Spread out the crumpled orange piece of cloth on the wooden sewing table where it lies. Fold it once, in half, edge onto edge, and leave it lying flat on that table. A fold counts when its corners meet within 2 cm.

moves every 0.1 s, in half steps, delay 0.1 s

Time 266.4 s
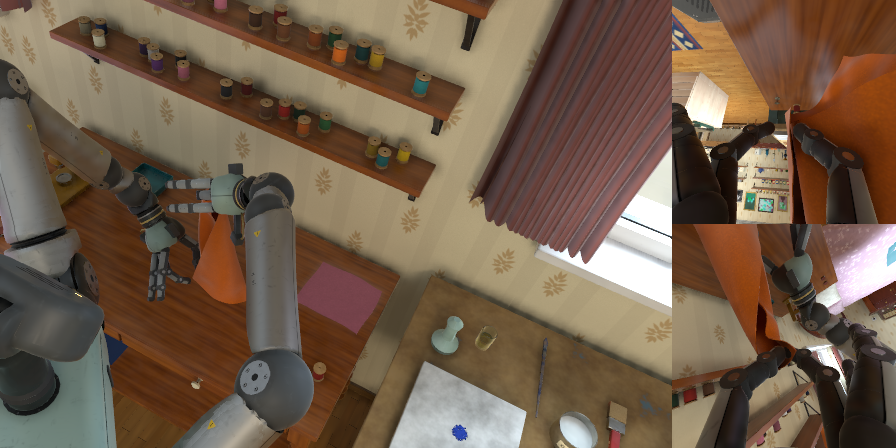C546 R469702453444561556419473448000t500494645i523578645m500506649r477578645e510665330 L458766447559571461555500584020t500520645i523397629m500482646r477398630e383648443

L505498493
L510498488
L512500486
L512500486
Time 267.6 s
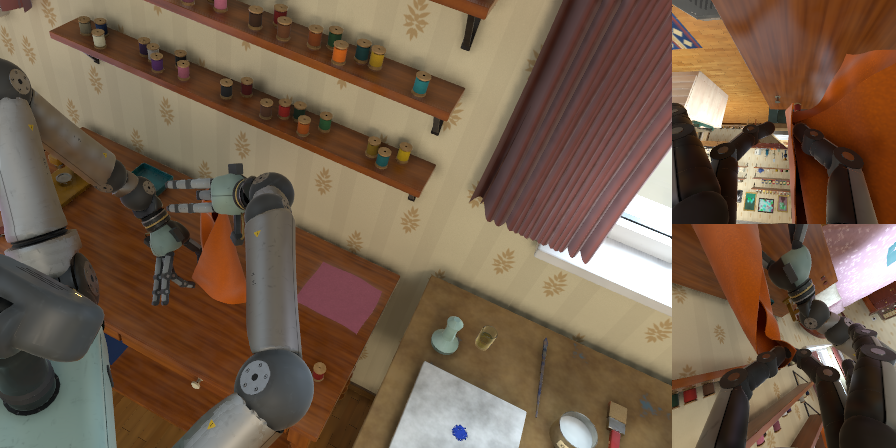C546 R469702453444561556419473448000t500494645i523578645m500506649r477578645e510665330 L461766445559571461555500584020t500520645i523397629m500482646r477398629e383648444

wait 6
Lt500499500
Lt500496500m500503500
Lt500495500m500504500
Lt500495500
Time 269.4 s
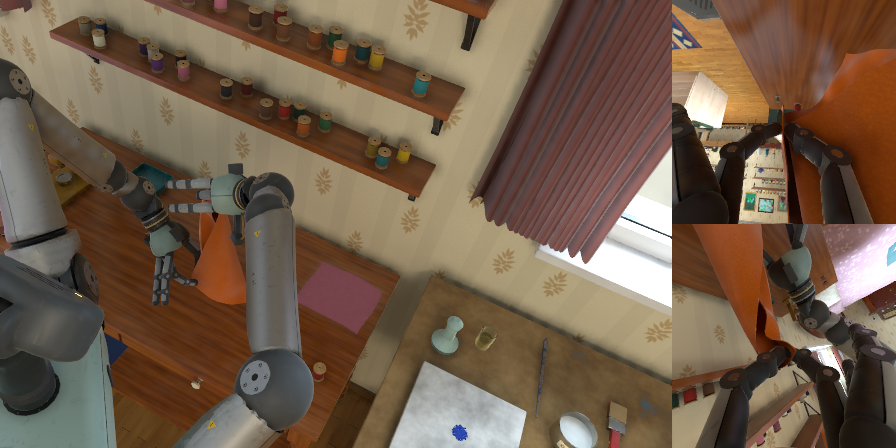C546 R469702453444561556419473448000t500494645i523578645m500506649r477578645e510665330 L461766445559571461555500584000t500509645i523397629m500490646r477398629e383648444

Lt500494500
Lt500494499m500506499
Lt500495498m500505498
Lt500491496i500502502m500513495r500503502
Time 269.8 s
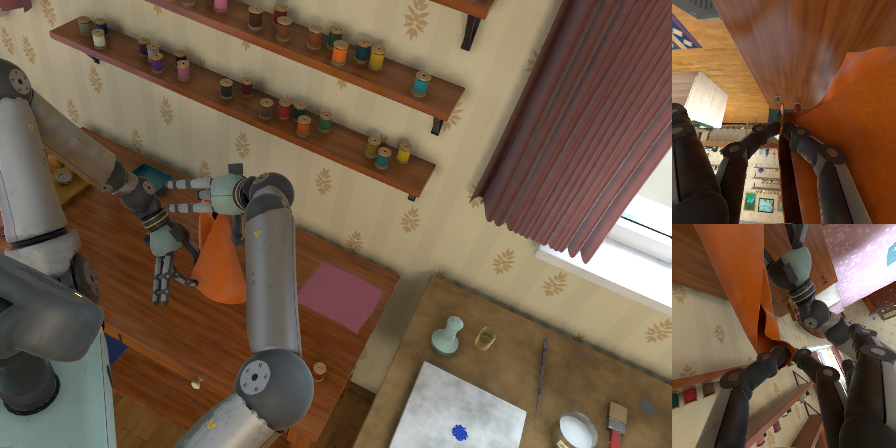C546 R469702453444561556419473448000t500494645i523578645m500506649r477578645e510665330 L461766445559571461555500584000t500507647i523397629m500490648r477398629e383648444

Lt500487493i500505505m500519491r500505504
Lt500486493i500508506m500520490r500506505
Li500507506r500506505
Li500506505r500506505
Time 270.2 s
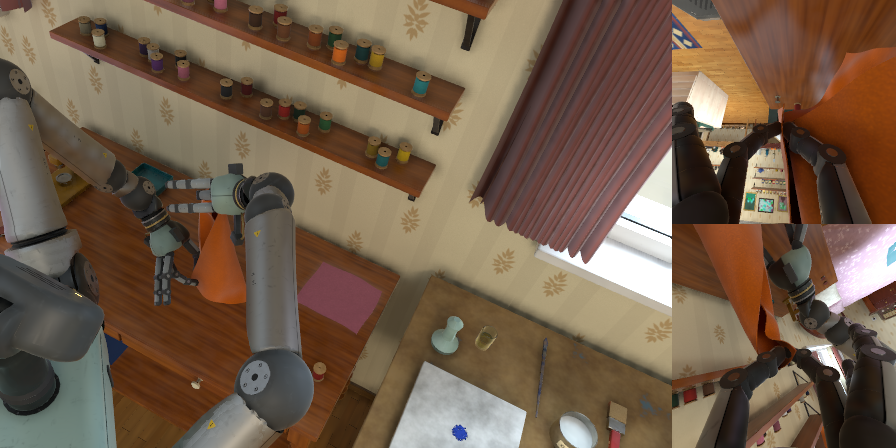C546 R469702453444561556419473448000t500494645i523578645m500506649r477578645e510665330 L461766445559571461555500584000t500506646i523403634m500492647r477402633e383648444

Li500507505r500507505
Lr500507504
Lr500507504
Li500504503r500507504
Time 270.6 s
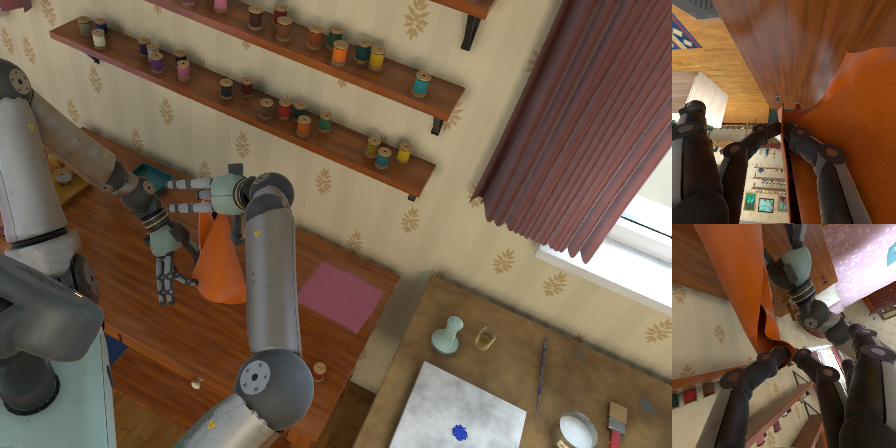C546 R469702453444561556419473448000t500494645i523578645m500506649r477578645e510665330 L461766445559571461555500584000t500506646i523411640m500492647r477411639e383648444

Li500505503r500506503
Li500504502r500506503
Li500501500r500505503
Li500500499m500519491
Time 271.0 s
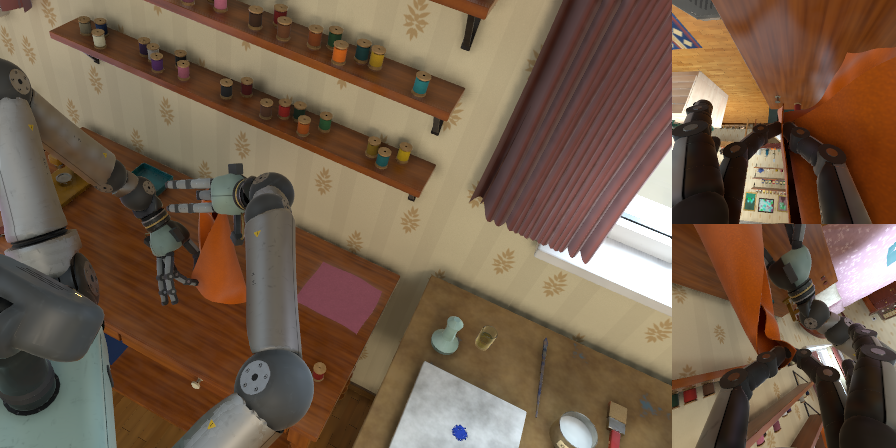C546 R469702453444561556419473448000t500494645i523578645m500506649r477578645e510665330 L461766445559571461555500584000t500506646i523416643m500492647r477417642e383648444

Lt500492495i500497498m500514493r500499500
Lt500505498i500490494m500500497r500489494
Lt500518499i500487491m500487499r500484490
Lt500520500i500487491m500483500r500484489
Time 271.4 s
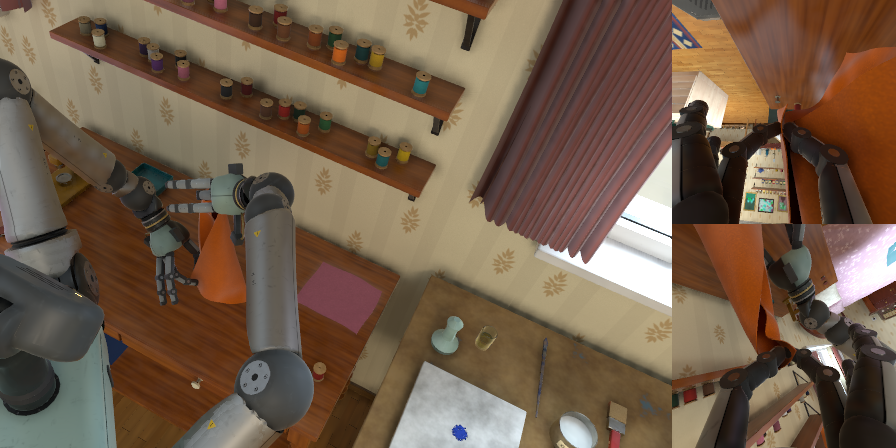C546 R469702453444561556419473448000t500494645i523578645m500506649r477578645e510665330 L461766445559571461555500584000t500508645i523409638m500491646r477414641e383648444

Lt500520500i500491492m500483501r500488491
Lt500511500i500492493m500491501r500492494
Lt500504500i500496496m500497500r500495496
Li500496496
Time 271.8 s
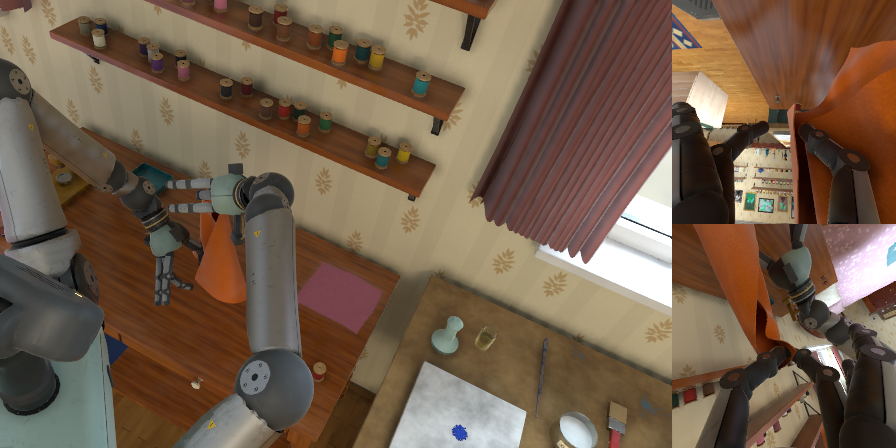C546 R469702453444561556419473448000t500494645i523578645m500506649r477578645e510665330 L461766445559571461555500584034t500527645i523401632m500475647r477399630e383648444

Li500496496
Li500496496
hold
hold
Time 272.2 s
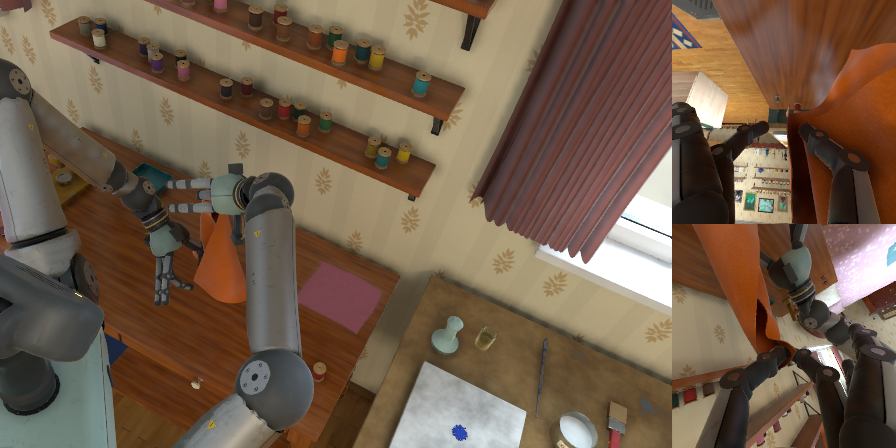C546 R469702453444561556419473448000t500494645i523578645m500506649r477578645e510665330 L461766445559571461555500584034t500527645i523401632m500475647r477398629e383648444

L492498499
L481498505
L468498512i500496496
L456498516
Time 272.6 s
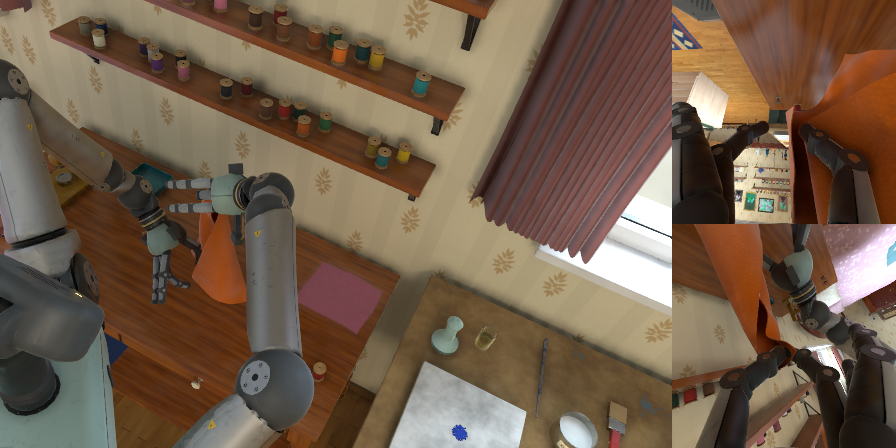C546 R469702453444561556419473448000t500494645i523578645m500506649r477578645e510665330 L458766446559571461555500584034t500527645i523401633m500475647r477398629e383648444

L447500520500496500500
L441506523500492500500e490498492
R507498493502496489500 L437514523500484498500i500496496e485506497
R520498486504492477500 L432522526500474498500
